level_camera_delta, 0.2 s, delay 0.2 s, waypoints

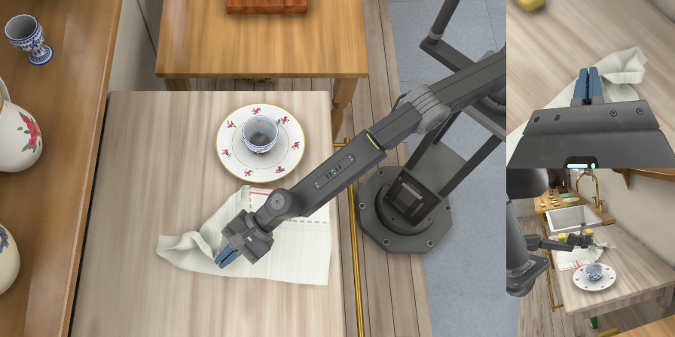R -86 992 226, -70 52 -50, -69 -31 65, 2. Camera 1039, -2 92 40, 100 2 0

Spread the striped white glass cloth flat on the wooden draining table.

R537502468512480502501
